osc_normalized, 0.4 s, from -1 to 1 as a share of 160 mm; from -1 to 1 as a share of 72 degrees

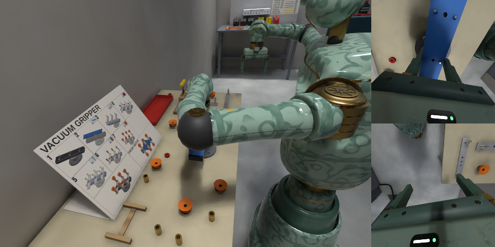R 363 -361 182, 0 0 -100, 91 42 0, 110. L 452 146 82, 0 -2 -100, -98 -21 0, 53. Base. Camera 187 734 566, 41 -72 -55, -89 -46 -7

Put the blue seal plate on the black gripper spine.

[-0.002, 0.002, 0.003, 0.000, 0.000, 0.000, -0.12, 0.000, 0.001, -0.003, 0.000, -0.003, 0.000, -0.35, 0.000, 0.000, 0.000]
